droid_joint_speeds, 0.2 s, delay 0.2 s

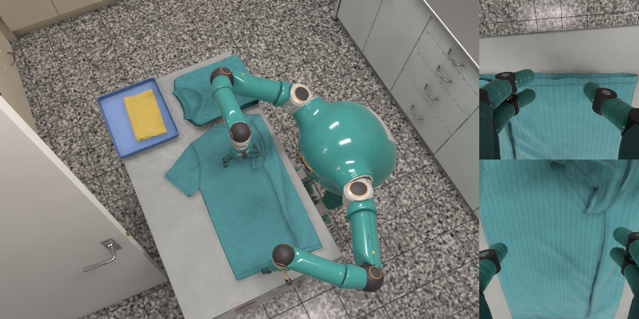R joints 134 63 -64 110 -62 105 86, 415 -103 173, 0 0 -100, -100 5 0, 109, tips 0 -64 145, 12 63 147, -12 63 147. L joints 119 92 -67 106 108 -102 -145, 476 326 114, 0 0 -100, 99 -16 0, 50, tips 0 34 146, 12 -33 147, -12 -33 147. Torso joints 343. Base. Camera 724 538 1794, -17 -36 -92, -89 45 -1

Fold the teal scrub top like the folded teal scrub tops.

[-0.24, 0.29, 0.00, -0.20, -0.23, 0.05, -0.54, 0.25, 0.000, 0.020, -0.001, 0.000, -0.015, -0.001, 0.000, -0.015, -0.001, 0.02, -0.27, 0.00, -0.36, -0.10, -0.05, -0.07, 0.59, 0.000, 0.000, 0.000, 0.000, -0.005, 0.000, 0.000, -0.005, 0.000, 0.000, 0.002, 0.000, 0.00]
